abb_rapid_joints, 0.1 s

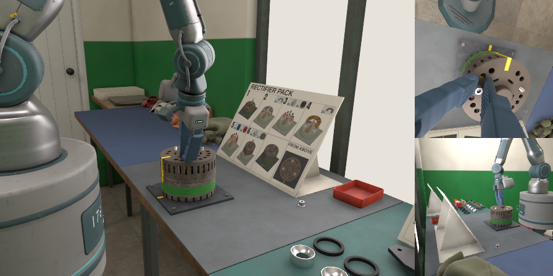R joints -16 24 137 41 24 -40, 361 162 132, -7 26 -96, -28 92 27, 12. Torso joints 255. Camera 328 -632 399, 10 96 -27, 99 -11 0
MoveAbsJ [-15.8,24.3,137.1,41.2,23.9,-39.7], vmax, fine, tool0;
g_MoveTo 11.6;
Set_torso [255.0];

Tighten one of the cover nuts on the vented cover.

MoveAbsJ [-15.8,24.5,137.0,41.3,23.9,-39.8], vmax, fine, tool0;
g_MoveTo 8.8;
